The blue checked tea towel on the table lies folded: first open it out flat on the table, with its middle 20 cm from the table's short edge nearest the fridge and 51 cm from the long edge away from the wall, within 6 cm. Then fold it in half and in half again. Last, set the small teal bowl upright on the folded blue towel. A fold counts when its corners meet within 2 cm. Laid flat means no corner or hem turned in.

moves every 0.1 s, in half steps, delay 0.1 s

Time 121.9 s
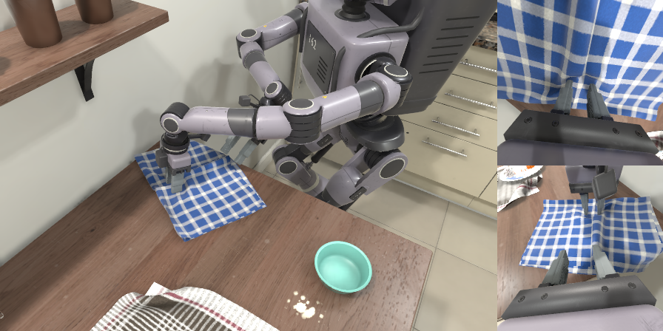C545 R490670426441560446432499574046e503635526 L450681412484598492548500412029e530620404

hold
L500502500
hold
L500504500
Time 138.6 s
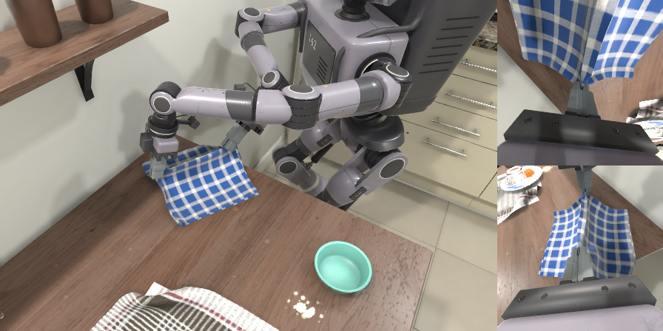C545 R488660427442561446433502575003e502617527 L443661405475596485550500413003e528612407

R516424487492486483500 L530424465496484499500
R517430486490486482500 L534430464496484499500
R521442482490484482500 L540442461497482497500
R526460478489482477500 L550458451497478497500
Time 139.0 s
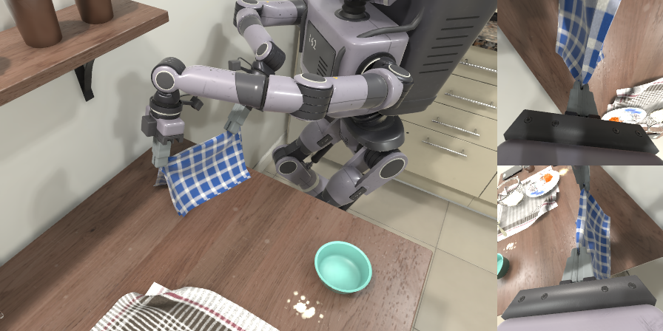C545 R491644424455564438427515567003e501611530 L449645397478596481559497419003e532604404

R534474475488482473500 L561472445494476497500
R538482471488482473500 L568482441494476497500
R538484471488480473500 L570484443496476496500
R538488471486480472500 L570488443496476496500
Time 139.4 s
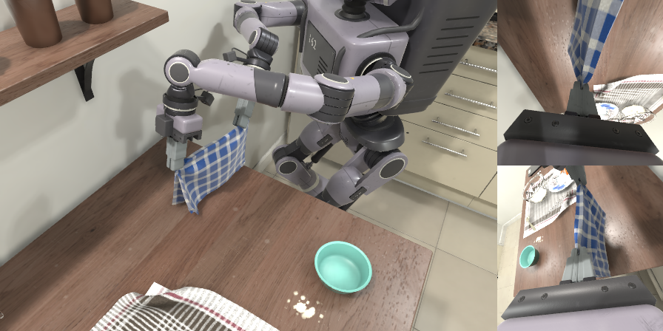C545 R498637419476565428424534555003e501613530 L462638386483595474572494431003e541599395

R541492471486480469500 L570492445496476496500
R543500469488480470500 L571500447494476494500
R538504473489482472500 L567502454496478493500
R527504482492488480500 L547504468497486494500
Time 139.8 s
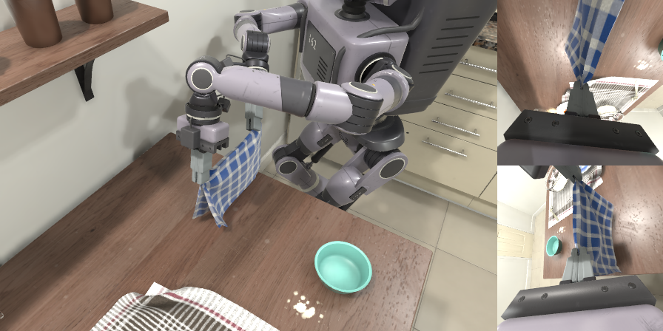C545 R507635413502560420426555539003e502620527 L477636374491595469583489445003e552599386

R516502490494494489500 L527502482497492497500
hold
L501500499
R500500500
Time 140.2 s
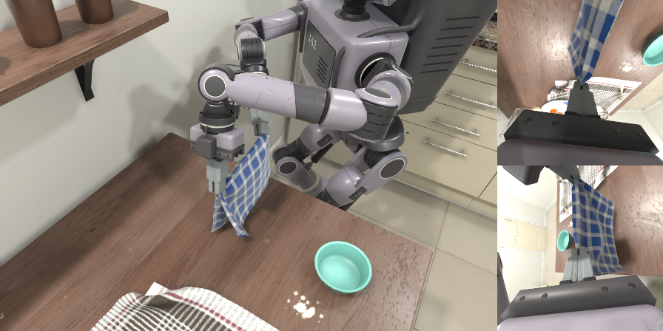C545 R511635410513555418431564533003e503624525 L484637369496594467586486451003e557600383

hold
hold
hold
hold
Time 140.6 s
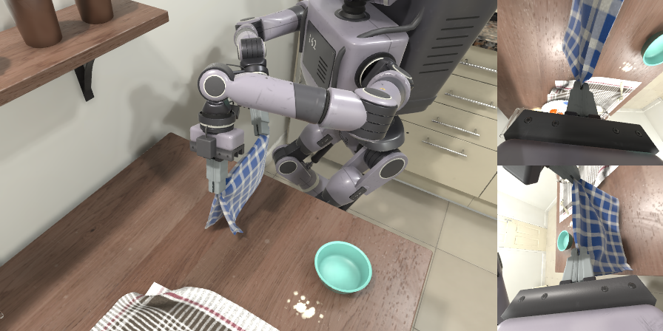C545 R511635410513555418430564533003e503624525 L484637369496594467586486451003e557600383

hold
R500500500501498499500
hold
R500500500500500500500
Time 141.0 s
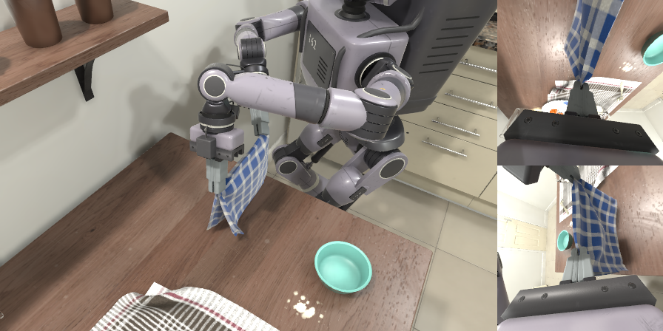C545 R511635410513556418430564533003e503624525 L484637369496594467586486451003e557600383

hold
hold
hold
hold
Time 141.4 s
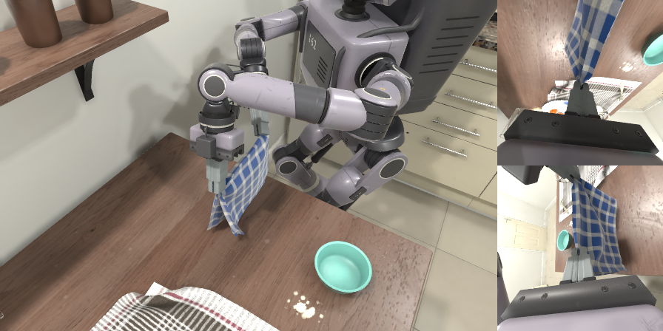C545 R511635410513556418430564533003e503624525 L484637369496594467586486451003e557600383

hold
hold
hold
hold
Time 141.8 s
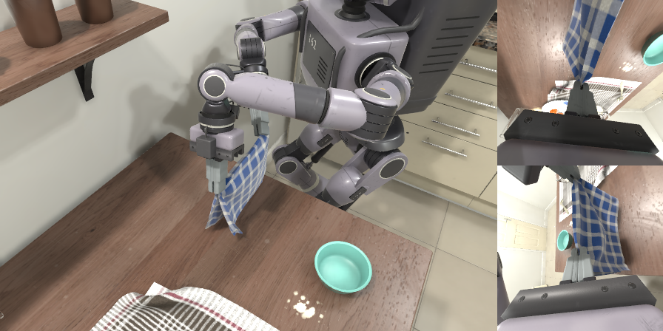C545 R511635410513556418430564533003e503624525 L484637369496594467586486451003e557600383

hold
hold
hold
R497506503501500501500 L497506503
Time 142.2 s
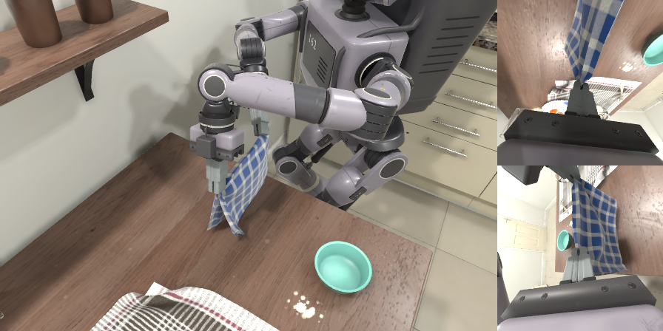C545 R511635410513556418430564533003e503624525 L484637369496594467586486451003e557600383

R494512506503500503500 L493512504499500499500
R483526511506500509500 L480526511496500499500
R470538518511498514500 L469538517494500497500
R456542526514498517500 L457540525493500499500
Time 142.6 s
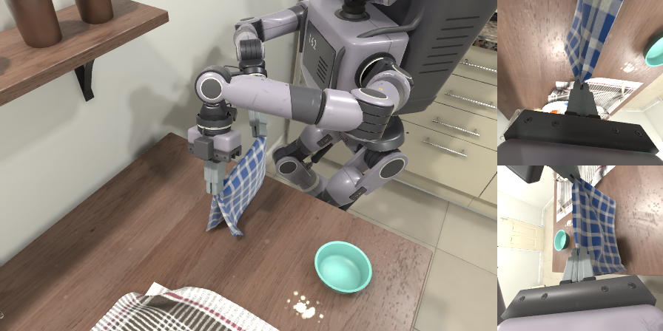C545 R509638411511558419428561534003e503625526 L482640370497594466586485451003e555600384

R449538531517498517500 L450536529492500500500
R445538535515496513500 L446538533492500500500
R446540533513496510500 L446542531492500500500
R445546535511498506500 L446546531490502501500
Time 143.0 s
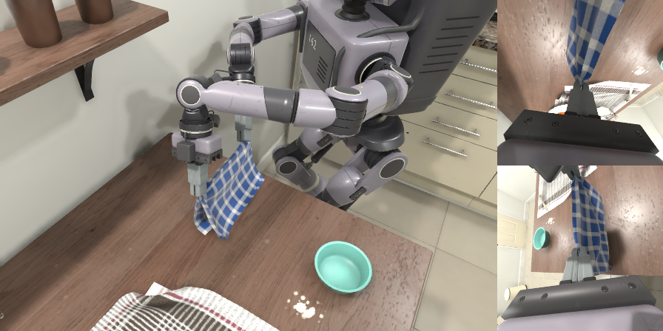C545 R498647417505567426421548538003e501625529 L472648377498592461586481452003e544603391

R447548535510498502500 L449546531489502503500
R449548533508498500500 L449546531490500504500
R449548531507498499500 L447546529491500506500
R449548531507498499500 L449546528490502507500
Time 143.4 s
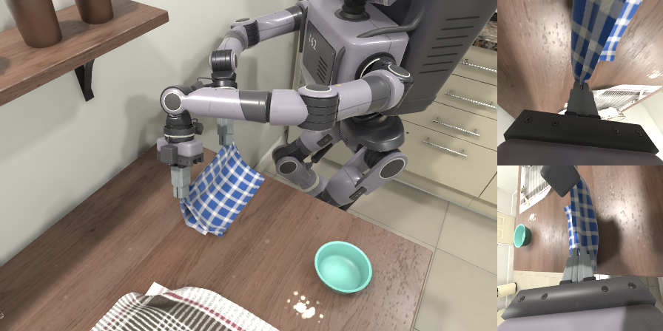C545 R487657424505573431419543540003e499628532 L460658383497589454586479453003e534608400

R452544531507498499500 L453544526491502508500
R454544531506498497500 L453544526491502508500
R453544529506498497500 L453544526491502508500
R454540528506498497500 L457540525493502510500
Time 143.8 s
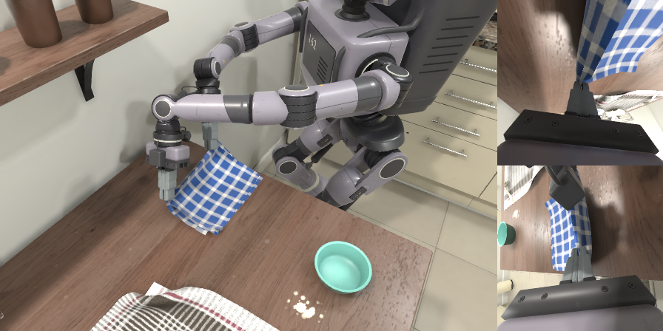C545 R476667431507575435419542541003e499632534 L450668390492586449587481454003e526615411

R462532524506498500500 L462532521496500513500
R467526521506500500500 L464526518498500513500
R472522520 L470522515501500513500
R482514513503500500500 L482514510501500510500
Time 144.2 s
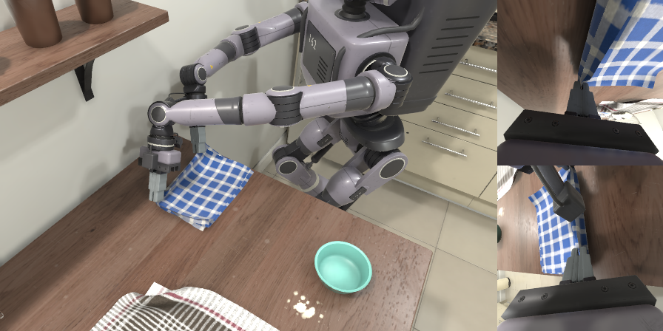C545 R467675436508578438419542542003e499634533 L441676395485583447588486454003e521622421

R490508507 L489508506499500507500
R496502501
R499500501
L500500497
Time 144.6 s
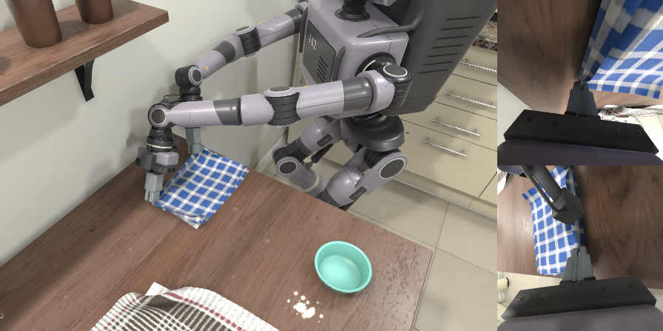C545 R464677438508578438419541542003e500635532 L438678397481583447588491454003e520624423

hold
hold
hold
R501500501501500501519 L501500499500500500521
hold
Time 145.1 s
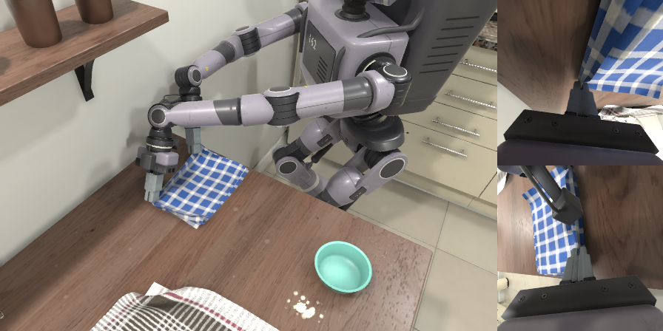C545 R464677438508578438419541542003e500635532 L438678397481583447588491454003e520624423

hold
L500500497
R501498499
hold
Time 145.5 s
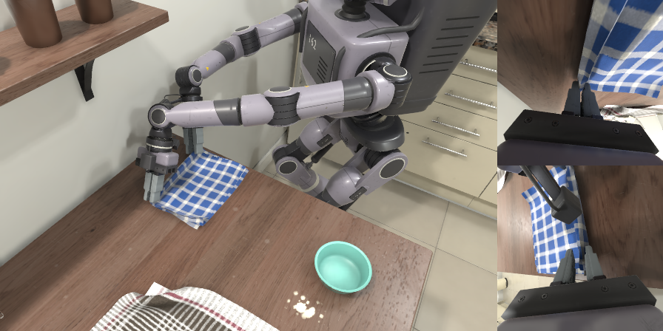C545 R464677438507579439419540542022e500635532 L438678396481582447589491454023e520624423

hold
hold
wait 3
R500494500 L500494500
R500488500 L501486501
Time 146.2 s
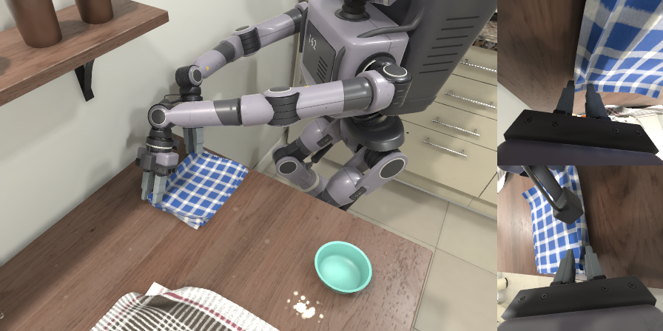C545 R464677438507579439419540543022e500634532 L438678396481583447588491454024e520624423

R499470501 L503470506
R499452501 L506450506
R506444503506496503500 L520444500506494503500
R518448507514492509500 L541450490511486506500
